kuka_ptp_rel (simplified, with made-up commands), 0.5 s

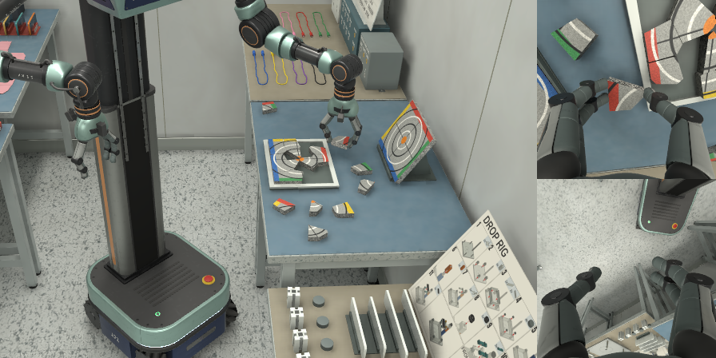R joints -39 53 137 40 -84 -65, 236 -320 165, 0 2 -100, -19 98 2, 70, tips 0 -44 146, 12 43 147, -12 43 147. L joints 13 16 76 15 -89 26, 490 355 59, 2 1 -100, -87 -49 -2, 45, tips 0 31 145, 12 -31 147, -12 -31 147. Torso joints 929. Base. Camera 1447 -1023 1111, -54 60 -59, 73 69 4

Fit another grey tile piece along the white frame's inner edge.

R: PTP_REL {A1 -0.12, A2 -0.25, A3 0.24, A4 -0.31, A5 -0.19, A6 0.02}
R: GRIP(70.5)
L: PTP_REL {A1 5.06, A2 -13.70, A3 -5.96, A4 -13.60, A5 0.94, A6 19.10}
L: GRIP(30.8)
